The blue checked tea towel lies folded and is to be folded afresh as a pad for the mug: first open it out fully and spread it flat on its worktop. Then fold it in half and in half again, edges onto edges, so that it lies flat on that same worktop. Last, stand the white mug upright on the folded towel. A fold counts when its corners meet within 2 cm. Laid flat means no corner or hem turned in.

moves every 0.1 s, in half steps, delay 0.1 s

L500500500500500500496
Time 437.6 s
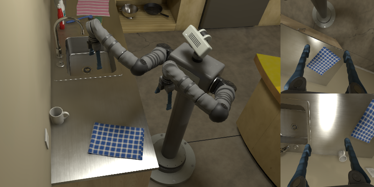C548 R458811590500600500544500410124e524780550 L563824528500600500545500410124e623774471

L497502493500490500500
L493506483500476500485
L484512461500448500500
L475518441500420500476
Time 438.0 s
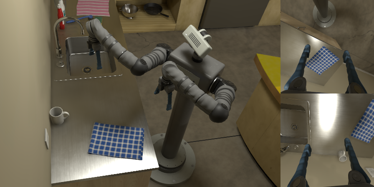C548 R458811590500600500544500410124e524780550 L563825526500600500551500414113e623774470

L469524424500398500500
L465530416500386500489
L463542411500382500500e508546477
L461554411500380500489e504556476
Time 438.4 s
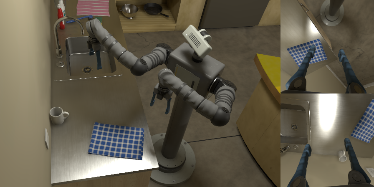C548 R458811590500600500544500410124e524780550 L557829513500600501593500463087e625779467

L461566411498378500500e502564476
L463576411498378500490
L463584413498380500500
L463594413498382502490
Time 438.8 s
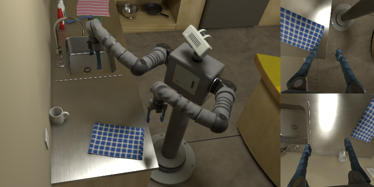C548 R458811590500600500544500410124e524780550 L551839500501600501597499522066e625787464

L465604414498384502500
L465614416498386502491e496594487
L466618420498388502500e493598491
L466622422498392502496e490600496
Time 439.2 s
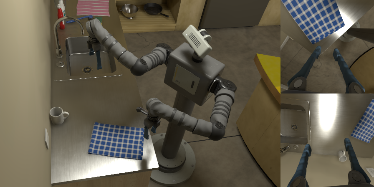C548 R458811590500600500544500410124e524780550 L545859484501600501557499582046e624804461

L470606433498406502500
L478586448498428500500
L485554467500454502500
L493528483500476502500
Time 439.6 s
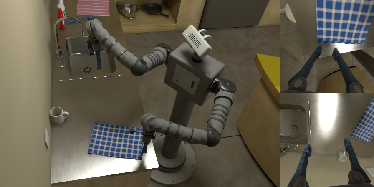C548 R458811590500600500544500410124e524780550 L541874475501600500516500599042e623815461

L497508493
hold
hold
hold
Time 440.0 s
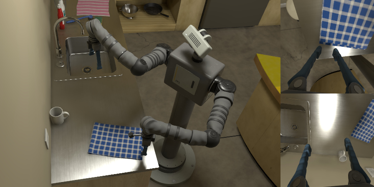C548 R458811590500600500544500410124e524780550 L540876473500600500509500600042e623817461

L500502500
L498510500
L498520500498498500497
L496536499
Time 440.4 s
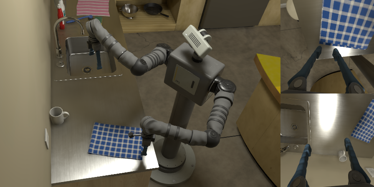C548 R458811590500600500544500410124e524780550 L540877473500600500509500600042e623818461

L496544499498496500496
L496546499
L496538499
L498524500
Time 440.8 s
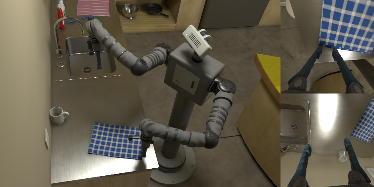C548 R458811590500600500544500410124e524780550 L540883473500600499508501600038e622821461

hold
hold
hold
hold
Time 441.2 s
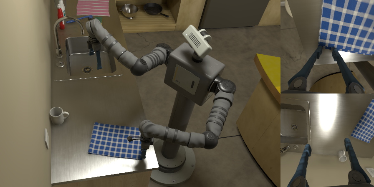C548 R458811590500600500544500410124e524780550 L539885473500600499508501600038e622823462

hold
hold
L500502500
L500508500
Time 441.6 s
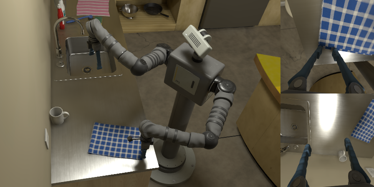C548 R458811590500600500544500410124e524780550 L539885473500600499508501600038e622823462

L500512500
L500514500
L498514500
L498514500
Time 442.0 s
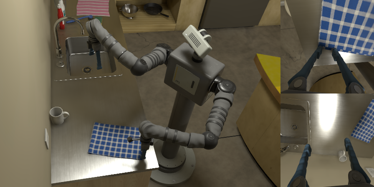C548 R458811590500600500544500410124e524780550 L539887473500600499508501600038e622824462

L500516500
L500500500
hold
hold
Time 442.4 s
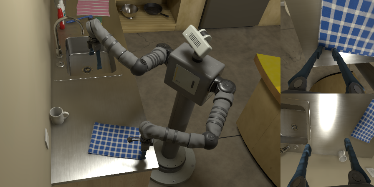C548 R458811590500600500544500410124e524780550 L539888473500600499508501600038e622824462

hold
hold
hold
L500502500
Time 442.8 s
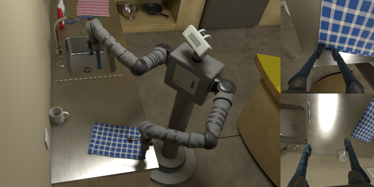C548 R458811590500600500544500410124e524780550 L539888473500600499508501600038e622824462

L500502500500500500490
L500504502500500500490
L501504504500500500490
hold
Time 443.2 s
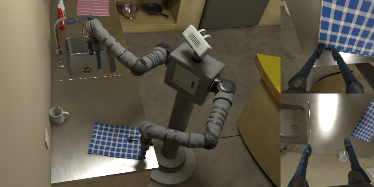C548 R458811590500600500544500410124e524780550 L539888473500600499508501600038e622824462

L501506506
L501504506500500500490
L501506506500500498490
L501504506500500498491
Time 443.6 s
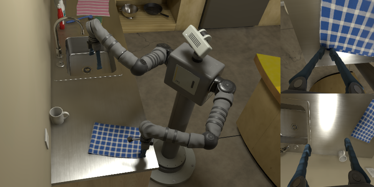C548 R458811590500600500544500410124e524780550 L539888474500600499508501600018e622824462

L501504506502500498491
L501504506502500500491
hold
L500506502
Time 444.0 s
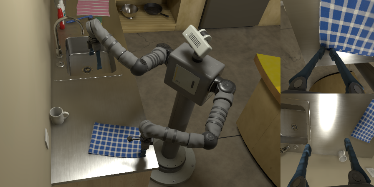C548 R458811590500600500544500410124e524780550 L539888475500600499508501600015e622824462

L500504500500500500495
L500502500
L500500500
L500496500
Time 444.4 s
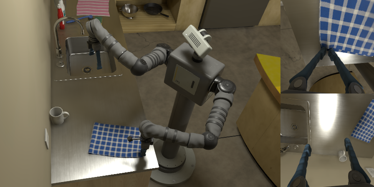C548 R458811590500600500544500410124e524780550 L539888475500600499508501600009e622825462

L500492500
L500484500
L498474500
L494456499
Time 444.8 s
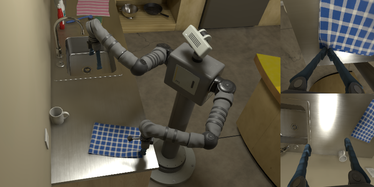C548 R458811590500600500544500410124e524780550 L539887475500600500508500600002e622824462

L490442500
L484430501
L480426501
L478434501
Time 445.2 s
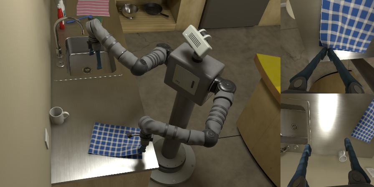C548 R458811590500600500544500410124e524780550 L538878475500600500508500600002e620819462

L480446501
L486466502
hold
hold
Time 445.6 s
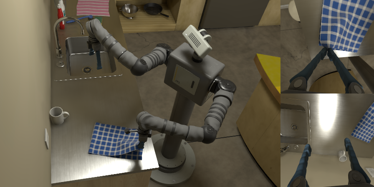C548 R458811590500600500544500410124e524780550 L534869475500600500508500600002e617812463

hold
hold
L500500500
L500498500
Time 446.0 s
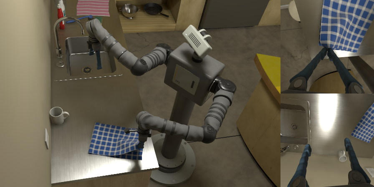C548 R458811590500600500544500410124e524780550 L534869475500600500508500600002e617811464

L498488500
L496474499501502504500
L492446501501504508500
L488418500502508512500e510468498
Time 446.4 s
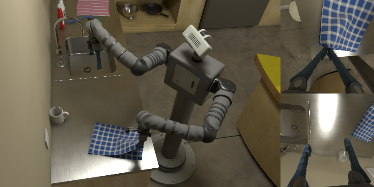C548 R458811590500600500544500410124e524780550 L534867475499600500508500600002e617811464

L484384501501512516500e510452498
L480362501503514521500
R501506494500506498500 L479346503504514523500
R502514486499512494496 L481340505506514527500
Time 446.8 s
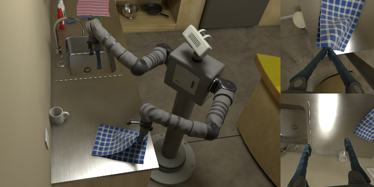C548 R458811590500600500544500410124e524780550 L531848476489599501514500599002e618804463

R504528472498526488500e500506498 L485340508508514530500
R509542457495538481491e502500498 L486340510509514532500
R513558441494552475500e504496499 L490342515511514534500
R513570427492564470495e502496500 L493344517513514536500
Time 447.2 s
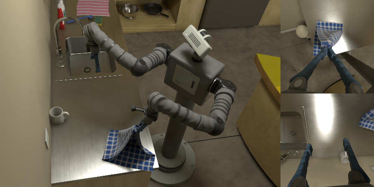C548 R459816585507600498530496405115e523781550 L529822477473596507522499597002e622793464

R515578419493572467500e498500502 L495344517514512539500
R516582413491576464496e491504503 L497344520516512541500
R516582413492576462500e490508502 L497344522516512541500
R516582413491576464496e488514502 L497344520516512541500
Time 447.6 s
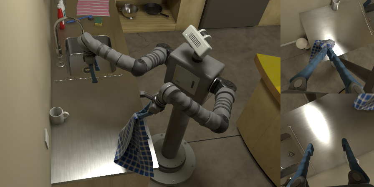C548 R461829572523596488489490401106e523780550 L528796480454587517530497595002e626787464

R516578413491574464500e488520500 L497344520516512541500
R516574411491568464500e488524496 L497342520516512541500
R514566411489558464500e488522500 L495340519516512539500
R514556409487546466500e488516502 L493338517516510539500
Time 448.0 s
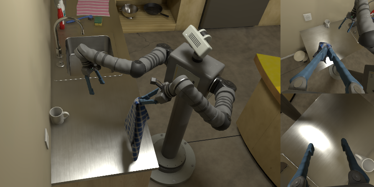C548 R464842557535589471448493415102e521783550 L527770483437573528537496593002e627783465

R514542409483532469500e485504508 L493334517516510539500
R516530409480520471504e482496513 L491334517518508541500
R517522407478510472500e477500515 L489332517516508541500
R515518407476508472506e476512512 L489332517516508539500
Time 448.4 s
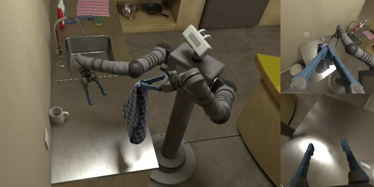C548 R466849542544579457433497426102e519785551 L526743486425555538543497590002e624775469

R515518407476506472500e474518512 L490332515516508539500
R514518409476506472507e472522512 L490334515516508539500
R513516415478504474500e474526508 L492346513516506537500
R514514425481504477500e479532505 L492364511513504532500
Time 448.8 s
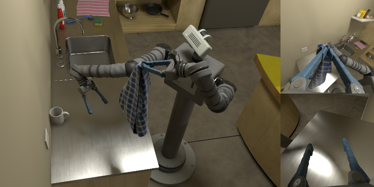C548 R469852527554564446430498428109e514787553 L524715489418534546548498587002e620764478

R511512443487504482500e486530500 L494394509510504526500
R507508459490504488500 L495424505507502519500
R504504476493502493500 L495454503
R502502488 L498478500503500507500
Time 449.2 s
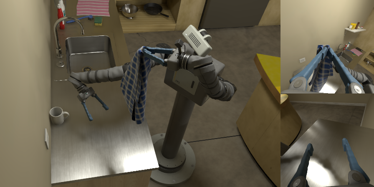C548 R470854517559554440429500430109e511792554 L524698490416520550551500586002e618753490

L498492500
hold
hold
hold
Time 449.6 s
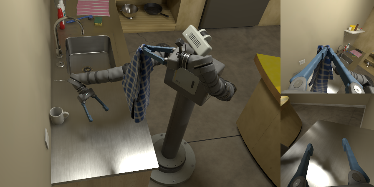C548 R471854516560553440429500430109e511793554 L523696490415518550551500586002e617751492

hold
hold
hold
hold
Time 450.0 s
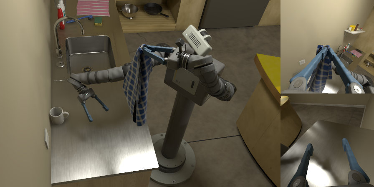C548 R471854517560553440429500430109e511793554 L523696490415518550551500586002e617751492

hold
hold
hold
hold
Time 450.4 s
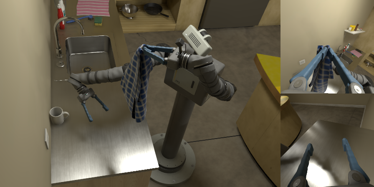C548 R471854517560553440429500430109e511793554 L523696490415518550551500586002e617751492

hold
hold
hold
hold
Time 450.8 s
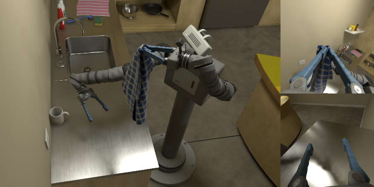C548 R471854517560553440429500430109e511793554 L523696490415518550551500586002e617751492

hold
hold
hold
hold
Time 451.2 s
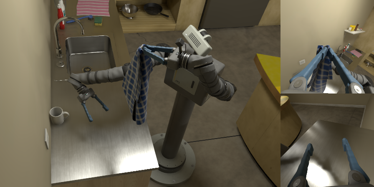C548 R471854517560553440429500430109e511793554 L523696490415518550551500586002e617751492

hold
hold
hold
hold
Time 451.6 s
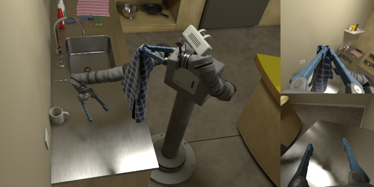C548 R471854517560553440429500430109e511793554 L523696490415518550551500586002e617751492

hold
hold
hold
hold
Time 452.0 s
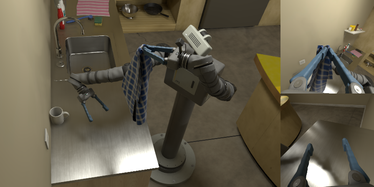C548 R471854517560553440429500430109e511793554 L523696490415518550551500586002e617751492

hold
hold
hold
hold
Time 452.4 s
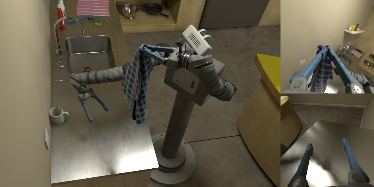C548 R471854517560553440429500430109e511793554 L523696490415518550551500586002e617751492

hold
hold
hold
hold
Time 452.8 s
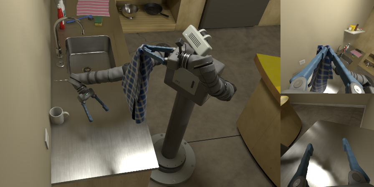C548 R471854517560553440429500430109e511793554 L523696490415518550551500586002e617751492

hold
hold
hold
hold
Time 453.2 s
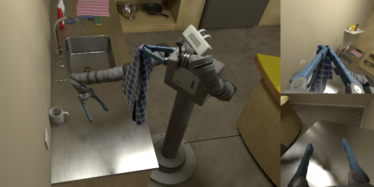C548 R471854517560553440429500430109e511793554 L523696490415518550551500586002e617751492

hold
hold
hold
hold
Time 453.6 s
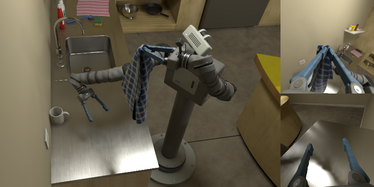C548 R471854517560553440429500430109e511793554 L523696490415518550551500586002e617751492

hold
hold
hold
hold
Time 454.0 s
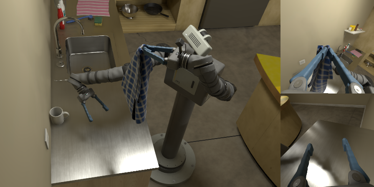C548 R471854517560553440429500430109e511793554 L523696490415518550551500586002e617751492

hold
hold
hold
hold
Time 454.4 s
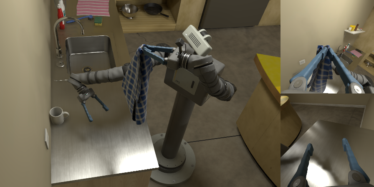C548 R471854517560553440429500430109e511793554 L523696490415518550551500586002e617751492

L500500500520496489500
L500498500542490476500
L500498498573484459500
L500500500594480446500
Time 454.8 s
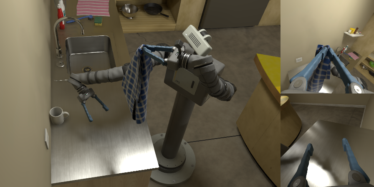C548 R471854517560553440429500430109e511793554 L523696490415517550548485587002e617751492

L500500500609478436500
L500500500618476431500
L500500500622476430500
L500500500623476428500
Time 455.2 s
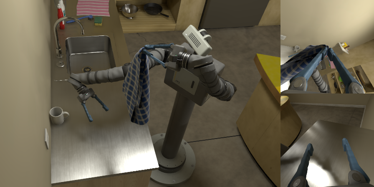C548 R471854517560553440429500430109e511793554 L523696490415518550521425562002e617751492

L500500500623476428500
L500500502623474428500
L500498502623474428500
L500500498622474430500
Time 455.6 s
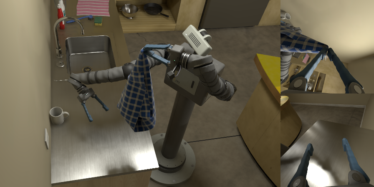C548 R471854517560553440429500430109e511793554 L523696490415518550474404490002e617751492

L500500500618476433500
L500500500607478438500
L500500498587482449500
L500500500565488462500
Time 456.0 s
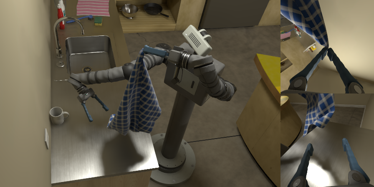C548 R471854516560553440429500430109e511793554 L523696490415517550452438439002e617751491

L500500502538492478500
L500500500516498490500
L502500500491502505500
L500500500471506518500
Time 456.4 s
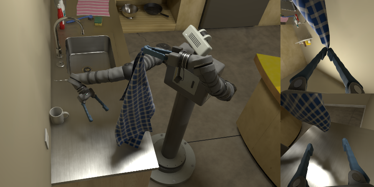C548 R471854517560553440429500430109e511793554 L523696490415518550447458426002e617750493

L500500500444510534500
L500500498420516546500
L500500500400520559500e493502503
L500498502387524565500
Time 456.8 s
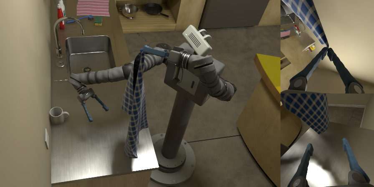C548 R471854516560553440429500430109e511793554 L523696490415518550454429447002e618751491

L500500500382524571500
L500500498377524572500
R500500500 L502500500377524572500
L500500500377526572500
